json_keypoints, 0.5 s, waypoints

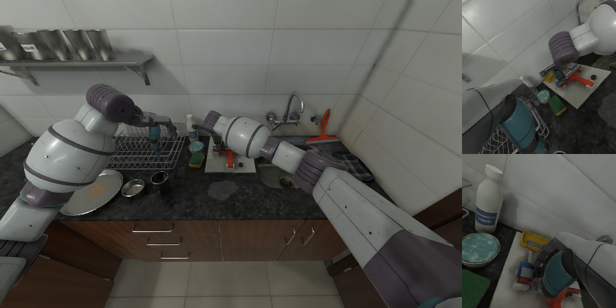R 888 63 73, 0 0 -100, 96 -28 0, 21, tips 21 38 153, 34 80 155, 9 79 154. L 688 272 245, 0 0 -100, -97 26 0, 86, tips 21 -5 153, 30 -111 155, 6 -112 154. Base. Head 0 42. Camera 180 -1 645, 74 0 -67, 0 -100 0
{"right": {"points": [887.9, 63.0, 193.0, 868.4, 68.6, 73.0, 907.4, 57.1, 73.0], "thumb": [20.9, 38.2, 152.8], "index": [34.2, 79.7, 154.6], "middle": [9.0, 78.9, 153.6]}, "left": {"points": [688.1, 271.5, 364.7, 636.8, 285.7, 244.8, 739.2, 258.4, 244.6], "thumb": [20.9, -4.9, 153.1], "index": [30.1, -111.0, 154.8], "middle": [5.8, -111.5, 154.5]}, "base": [0.0, 0.0, 0.000], "head": [-0.002, 0.735]}

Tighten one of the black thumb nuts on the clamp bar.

{"right": {"points": [888.9, 61.1, 193.1, 867.7, 48.5, 73.2, 909.4, 73.4, 73.0], "thumb": [20.9, 34.3, 152.9], "index": [34.2, 83.2, 154.6], "middle": [9.0, 82.4, 153.6]}, "left": {"points": [688.4, 271.9, 364.7, 636.9, 286.1, 244.8, 739.7, 258.7, 244.6], "thumb": [21.0, -4.5, 153.1], "index": [30.0, -111.3, 154.8], "middle": [5.9, -111.8, 154.5]}}
